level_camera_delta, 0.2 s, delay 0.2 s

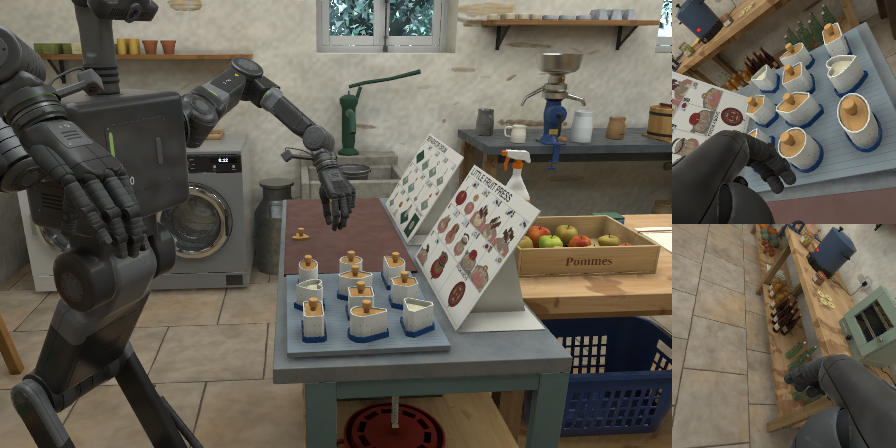R -279 224 629, 0 100 0, 89 0 -45, 96, tips 15 -12 123, 21 106 124, 4 106 125, -13 107 122, -28 104 102. L -7 453 1369, 1 100 -1, -47 1 88, 33, tips 15 -23 125, 24 -71 126, 7 -71 125, -10 -40 66, -22 -39 60. Base. Camera 587, 0 32 95, 100 0 0

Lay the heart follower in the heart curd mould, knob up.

R500500500 L467500601501466500499t500500500i500500500m500501500r500500500l500500500 B500500500
